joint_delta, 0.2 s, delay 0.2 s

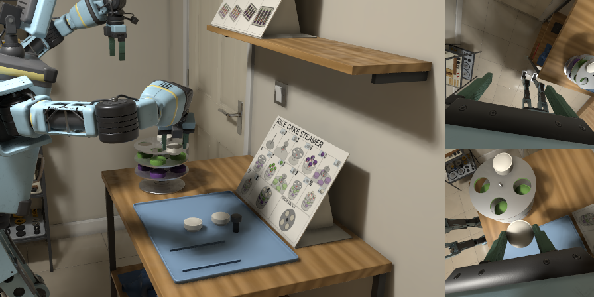R joints 118 62 -101 106 -69 64 -33, 482 -246 198, 15 47 -87, 96 -29 1, 53. L joints 134 45 -88 81 -72 115 -139, 481 309 404, 0 0 -100, 0 -100 0, 110. Torso joints 485. Base. Camera -163 -1718 725, 46 83 -32, 88 -48 2

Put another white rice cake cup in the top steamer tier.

R529407498574454455677497 L502500501500500501500500 B500500500
